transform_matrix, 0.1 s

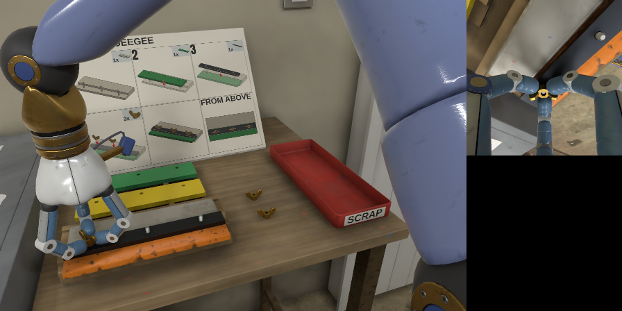R 481 131 51, 0 0 -100, -99 11 0, 14, tips 0 -16 131, 12 5 131, -14 9 133. Base. Camera 57 170 381, 74 -49 -46, -57 -82 -2
matrix: -0.114 -0.993 0.003 0.481 -0.993 0.114 0.001 0.131 -0.001 -0.003 -1.000 0.051; gripper: 0.014; thumb: 0.000 -0.016 0.131; index: 0.012 0.005 0.131; middle: -0.014 0.009 0.133
base: 0.000 0.000 0.000

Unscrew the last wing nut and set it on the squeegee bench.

matrix: -0.567 -0.824 0.003 0.480 -0.824 0.567 -0.001 0.132 -0.001 -0.003 -1.000 0.051; gripper: 0.033; thumb: 0.000 -0.028 0.132; index: 0.024 0.012 0.132; middle: -0.025 0.015 0.132
